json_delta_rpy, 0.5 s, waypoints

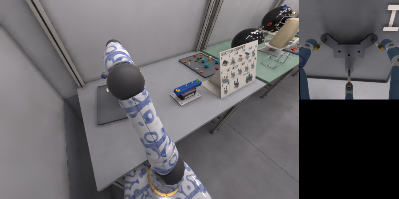R 557 -14 86, 0 0 -100, 80 -60 0, 136, tips 0 -76 148, 66 38 148, -65 38 148. Base. Head -30 47. Camera 9 111 554, 59 -34 -73, -50 -87 0

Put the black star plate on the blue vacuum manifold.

{"arm": {"position": {"x": -33.2, "y": -62.2, "z": 67.7}, "rotation": {"roll": 0.2, "pitch": -0.4, "yaw": 18.4}, "grip": 0.85, "thumb": {"thumb_x": 0.0, "thumb_y": 6.9, "thumb_z": 1.7}, "index": {"index_x": -11.1, "index_y": -6.7, "index_z": 3.4}, "middle": {"middle_x": 9.6, "middle_y": -4.9, "middle_z": 2.7}}, "base": {"forward": 0.1, "left": 0.0, "turn_left": 0.0}}
